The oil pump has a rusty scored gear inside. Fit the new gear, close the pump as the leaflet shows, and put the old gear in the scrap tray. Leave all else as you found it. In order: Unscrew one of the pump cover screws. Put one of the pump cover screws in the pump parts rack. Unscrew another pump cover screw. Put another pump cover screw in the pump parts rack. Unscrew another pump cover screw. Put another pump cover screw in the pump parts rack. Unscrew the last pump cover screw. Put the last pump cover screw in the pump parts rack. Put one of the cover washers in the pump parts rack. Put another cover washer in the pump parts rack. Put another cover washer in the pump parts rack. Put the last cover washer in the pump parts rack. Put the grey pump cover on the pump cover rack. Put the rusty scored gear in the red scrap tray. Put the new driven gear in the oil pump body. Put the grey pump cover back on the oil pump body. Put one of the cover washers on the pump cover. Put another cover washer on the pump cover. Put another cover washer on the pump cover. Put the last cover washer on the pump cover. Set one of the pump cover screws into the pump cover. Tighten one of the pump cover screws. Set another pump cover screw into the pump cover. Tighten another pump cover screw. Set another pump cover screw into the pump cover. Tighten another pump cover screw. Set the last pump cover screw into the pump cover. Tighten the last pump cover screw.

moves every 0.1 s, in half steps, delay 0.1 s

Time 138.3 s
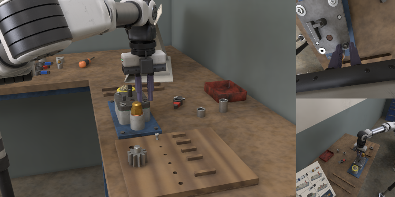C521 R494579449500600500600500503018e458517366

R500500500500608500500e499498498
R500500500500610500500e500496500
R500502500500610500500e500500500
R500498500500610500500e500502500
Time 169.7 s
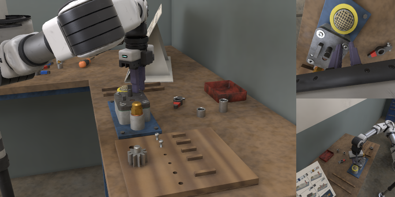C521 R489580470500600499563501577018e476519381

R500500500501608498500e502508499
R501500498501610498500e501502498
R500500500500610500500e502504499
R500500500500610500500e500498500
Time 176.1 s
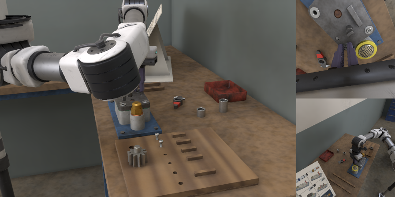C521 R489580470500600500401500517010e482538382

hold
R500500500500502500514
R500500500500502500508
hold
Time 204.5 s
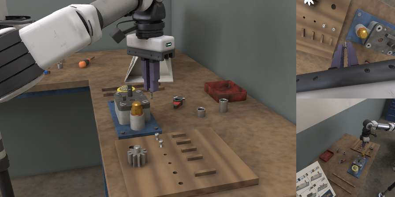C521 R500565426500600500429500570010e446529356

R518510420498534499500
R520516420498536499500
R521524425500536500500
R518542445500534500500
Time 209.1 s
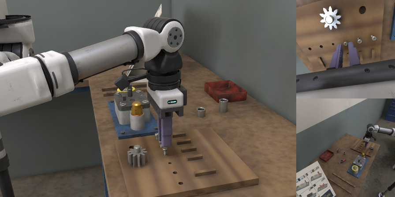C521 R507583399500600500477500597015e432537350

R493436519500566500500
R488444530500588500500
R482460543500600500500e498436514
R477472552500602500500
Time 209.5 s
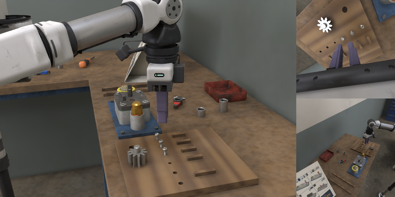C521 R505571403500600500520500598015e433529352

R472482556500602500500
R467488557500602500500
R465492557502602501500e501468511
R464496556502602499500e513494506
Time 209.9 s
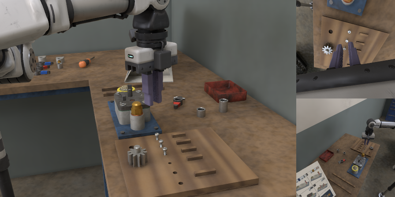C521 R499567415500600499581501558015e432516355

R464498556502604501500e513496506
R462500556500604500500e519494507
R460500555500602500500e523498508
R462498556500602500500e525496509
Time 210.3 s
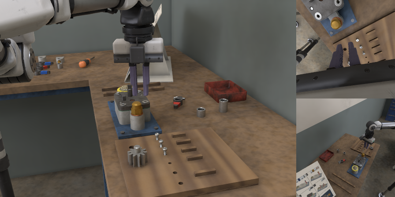C521 R491566427500600500599500487015e435513357

R464498556502602501500e527492514
R464498556502602501500e531492515
R465500557500604500500e538490519
R467500559500604500500e547496524
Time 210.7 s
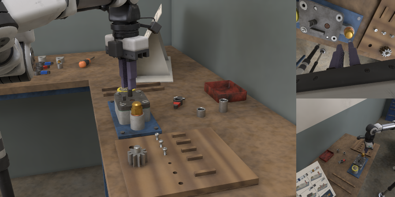C521 R484566439500600500564500424015e441512359

R471500560500602500500e556500528
R473500561502602501500e562504532
R478500564502602501500e572510539
R482504565500604500500e576512546
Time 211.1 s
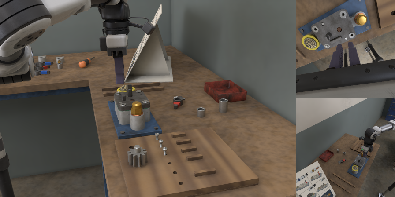C521 R478566452500600500495500400015e452511365

R485516562500604500500e571512549
R487530554500600500500e566520546
R492544535502580501500e544516529
R496552515502556501500e517506513
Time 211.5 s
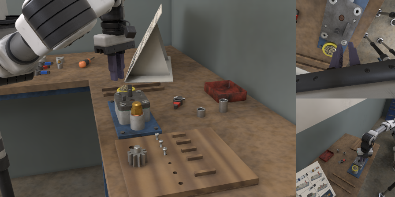C521 R475569465500600500429500430015e468514375

R499546504500530500500
R500536500
R500522500
R500510500
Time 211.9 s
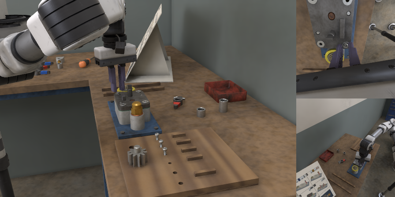C521 R474579467500600499413500451015e471515377

hold
hold
R501500498500500500485
hold
hold
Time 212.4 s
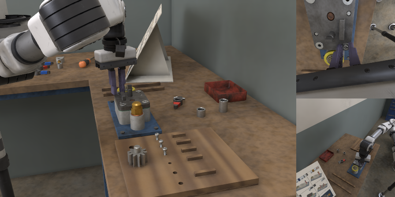C521 R474580467500600500413500451015e471515377

hold
hold
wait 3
R500500500500498500500
R500500500500488500500
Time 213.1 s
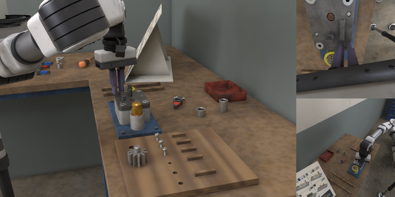C521 R474580467500600500413500451010e471515377

R500500500500474500500
R500500500500454500500
R500500500500432500500
R498500501500412500500e519548499
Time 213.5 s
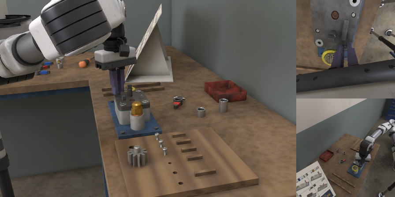C521 R474580467500600500424500435010e472517376

R498500501500398500500e523556500
R498500501500392500500e520554502
R498500501499390502500e520552503
R498500501499390502500
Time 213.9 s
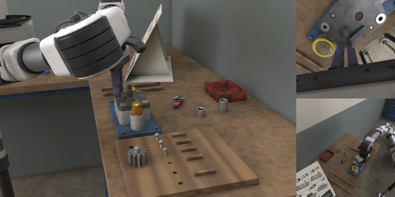C521 R474580467501600500484500401010e476528377

R498500499499390502500e513538504
R498500499501392502500e501510498
R498500499499392502500e502510499
R498500499500390500500e499498498
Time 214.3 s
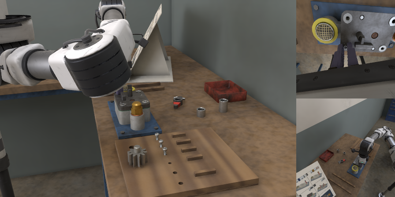C521 R474580467500600500567500426010e478535378

R498500499500390500500e501504498
R499500498500390500500e497498497
R499500498499390502500e500502500
R499500498499392502500e496492499
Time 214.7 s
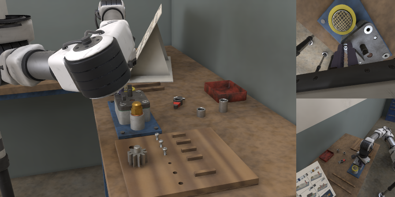C521 R474580467500600500599500487010e478535377

R500500500500392500500e498496499
R500500500498390499500e504506501
R500500500498390499500e503498503
R500500500500392500500e502506501
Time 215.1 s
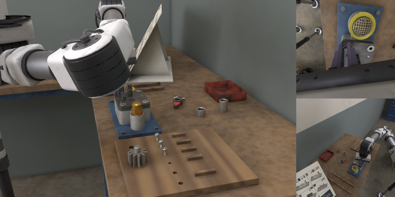C521 R474580467500600500572500570010e478535378

R500500500500392500500e499496498
R500500500500390500500e501504502
R502500501500390500500e499498502
R502502501500390500500e499500502
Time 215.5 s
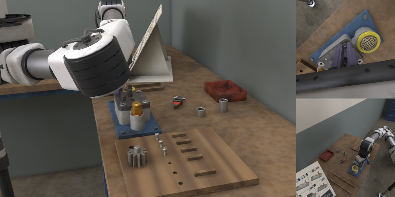C521 R474580466500600500511500599010e478535377

R502502501500392500500e498492499
R502502501500392500500e499496502
R502500501500392500500e505514504
R501500502500400500500
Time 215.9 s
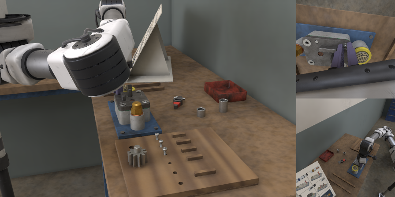C521 R474580466500600500429500570010e478536378

R501500502500414500500
R501502502500438500500
R501502502502460501500
R501502502502480499500
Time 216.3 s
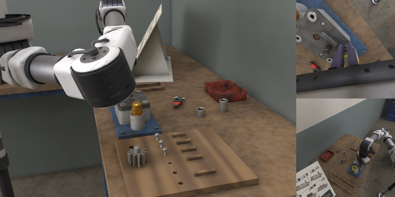C521 R474580467500600499403500522010e480542379

hold
hold
R499502502500500500514
R499502502500500500505
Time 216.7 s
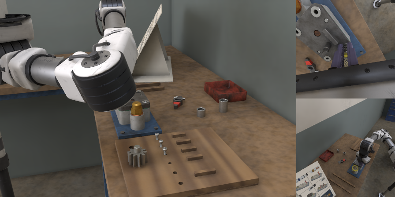C521 R474580467500600500401500516010e480542379

hold
hold
hold
hold
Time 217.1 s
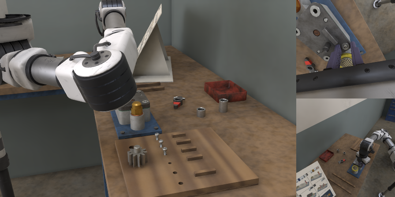C521 R474580467500600500401500516017e480542379

R500500500500502500496
R500500500500512500500
R499500502500526500500
R499500502500546500500
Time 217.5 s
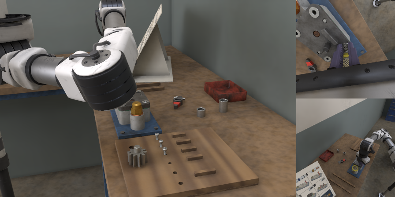C521 R474580467500600500403500525013e480541379

R500500500500566500500
R501500498500588500500
R500500500500602500504
R500500500500608500500e482450491
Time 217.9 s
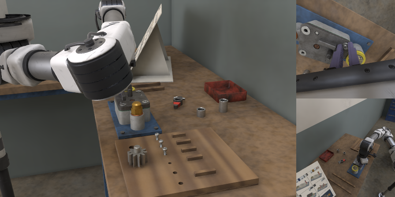C521 R474580467500600499434501576013e478534378

R502500501500610500500
R500500500500610500500
R500500500500608500497
R500500500500608500500
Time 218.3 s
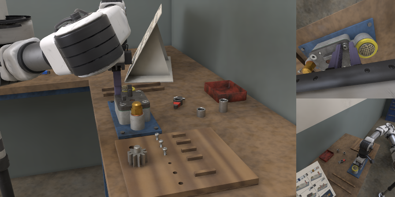C521 R474580467500600499499501600017e475526377

R500500500501610498500
R500500500501610498507e484468498
R499500498502608501500e490484497
R500500500502608501500e497500497
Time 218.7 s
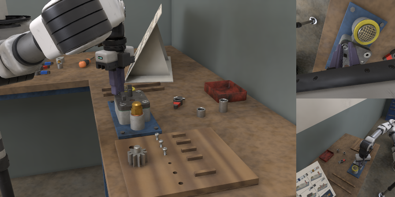C521 R474580467500600500577500563014e471516377

R500500500500610500500e498498499
R500500500500610500500e502510499
R501500498500610500500e498498499
R500500500500608500500e502504499
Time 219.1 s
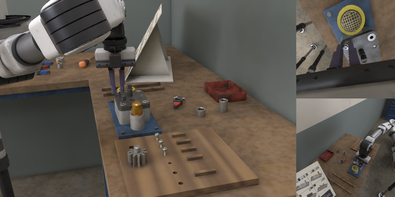C521 R474580467500600500600500498014e471516377

R500500500500608500500e498492501
R500500500500610500500e500500500
R498500499500610500500e500500500
R500500500500610500500e504508501
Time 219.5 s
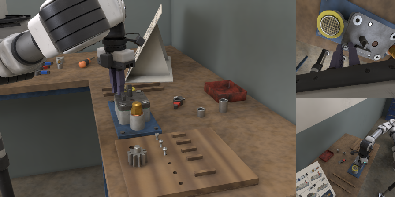C521 R474580467500600500569500427014e471516376

R502500501498610499500e499496502
R500502500500608500500e499500502
R500500500500608500500e498494499
R501500498500610500500e500500500
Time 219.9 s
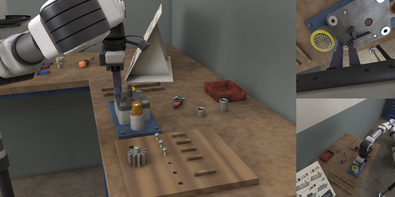C521 R474580467500600500496500400014e471516377

R500500500500608500500e504508501
R500500500500598500500e504508501
R500500500500584500500e495490503
R500500500500564500500e491480504
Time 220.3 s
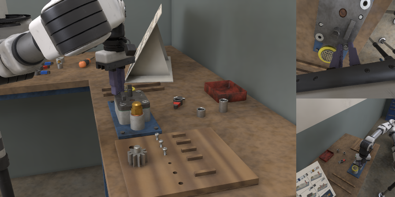C521 R474580467500600500429500429014e471517376

R500500500500542500500
R500500500500520500500
R500500500500506500500
hold
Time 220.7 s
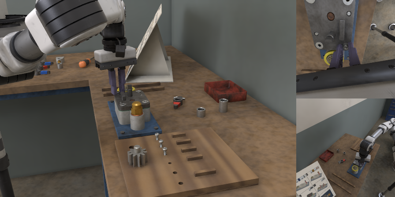C521 R474580467500600500413500451014e470513377

hold
R500500500500500500486
hold
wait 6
R500500500500494500500
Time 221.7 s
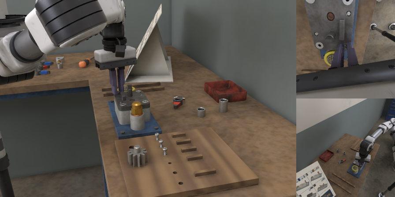C521 R474580467500600500413500451010e470513377

R500500500500482500500
R499500502500464500500
R499500502500444500500
R500500500500422500500
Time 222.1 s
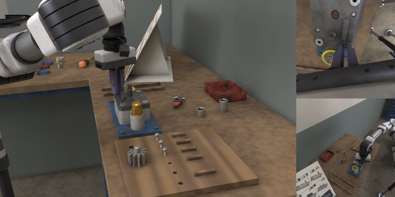C521 R474580467500600500424500435010e470515377

R500500500500404500500e521552500
R500500500500394500500
R500500500500392500500
R500500500500392500500
